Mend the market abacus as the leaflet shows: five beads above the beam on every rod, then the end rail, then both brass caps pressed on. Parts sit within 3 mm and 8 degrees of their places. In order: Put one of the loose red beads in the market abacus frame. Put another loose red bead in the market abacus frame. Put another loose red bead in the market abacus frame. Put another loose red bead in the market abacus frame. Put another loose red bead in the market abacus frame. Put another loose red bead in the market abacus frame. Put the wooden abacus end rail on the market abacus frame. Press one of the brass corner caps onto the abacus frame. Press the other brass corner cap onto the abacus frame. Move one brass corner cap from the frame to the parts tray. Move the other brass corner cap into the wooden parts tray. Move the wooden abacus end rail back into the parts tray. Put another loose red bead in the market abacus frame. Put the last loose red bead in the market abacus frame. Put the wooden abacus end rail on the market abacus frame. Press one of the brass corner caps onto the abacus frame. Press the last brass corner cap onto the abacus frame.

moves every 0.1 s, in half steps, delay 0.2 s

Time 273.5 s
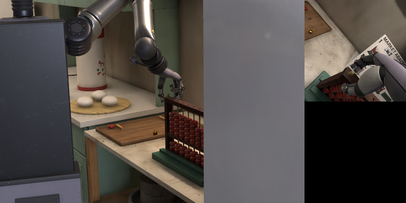C515 R508605660498600503586500551040t513513605i520566605m505565606r491534555e478515701

hold
Rt500504500i500496500m500495500
Rt500505500i500495500
Rt500505500m500494500
Rt500505500i500495500m500494500
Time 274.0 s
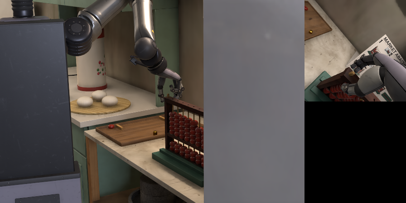C515 R508605660498600503586500551036t513515605i520564605m505563606r491534555e478515701

Rt500504500i500495500m500494500
Rt500504500m500494500
Rt500505500i500495500m500494500
Rt500503500i500495500m500499500
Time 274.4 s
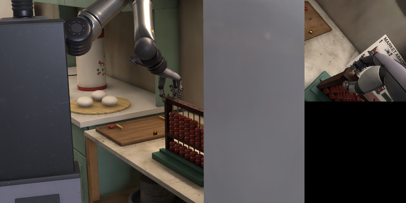C515 R508605660498600503586500551024t513520605i520558605m505556606r491534555e478515701

Rt499500500i500495500
Rt500506498i500498499m500495498
Rt501517495i499494498m499490496r500500498
Rt503527490i498489496m499486494
Rt503529488i498487495m499485493r500500498
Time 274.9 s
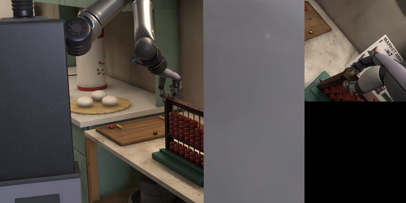C515 R508605660498600503586500551021t513521605i520554606m505555606r491534555e478515701

Rt503528489r500500498
Rr500500498
Rr500500498
Rr500500498
R497496499
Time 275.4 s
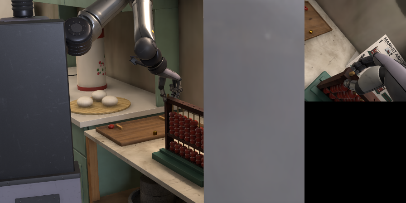C515 R508605660498600503586500551018t513523604i520554605m505554606r491534552e478515701

R496494500r500501498
R496492502
R496492502
R497490499r500501498
R497490499
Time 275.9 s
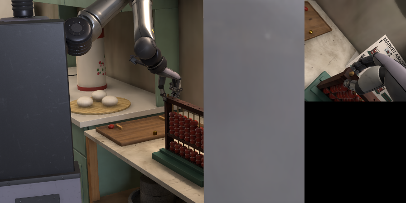C515 R508604660498600503586500551018t513523604i520554605m505554606r491535549e478515701

hold
R497492499
hold
hold
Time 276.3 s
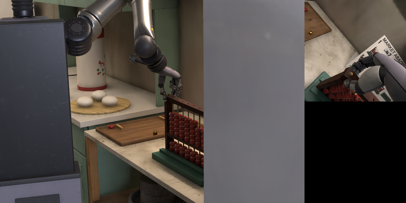C515 R508603660498600503586500551018t513523604i520554605m505554606r491536547e477514701

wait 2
Rt501514496i499493498m500492497
Rt499500500i500499500m500499500
Rt500499500i500502500m500501500
Rt500498500i500503500m500503500
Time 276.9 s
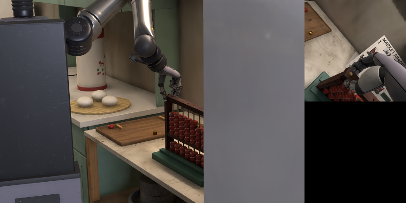C515 R508603660498600503586500551019t513523604i520554605m506554606r491536547e477514702

Rt500497500i500504500m500504500
Rt500493500i500508500m500509499r500499502
R498498501t500492500i500508500m500509499r500499504
Rr500499504
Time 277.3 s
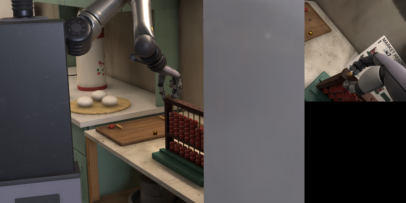C515 R508603660498600503586500551026t513520605i520558605m506558606r491536547e477514702

Rt500497500r500499505
Rr500499504
hold
Rr500500502
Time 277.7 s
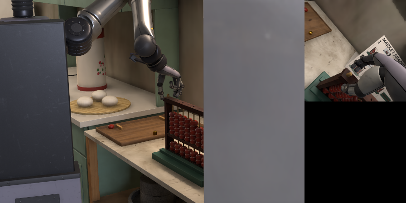C515 R508603660498600503586500551040t512513605i520565605m506566605r491534553e477514702

R499498498
R502498495
R505498488
R509500479
R514502470
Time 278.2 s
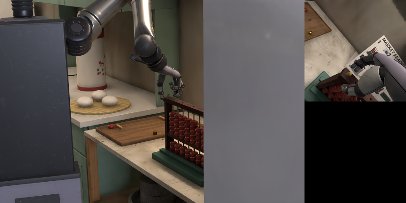C515 R508603660498600503586500551040t512513605i520565605m506566605r491534555e477514702

R519504463499500498500
R523504454
R525504448
R527504445497502499500
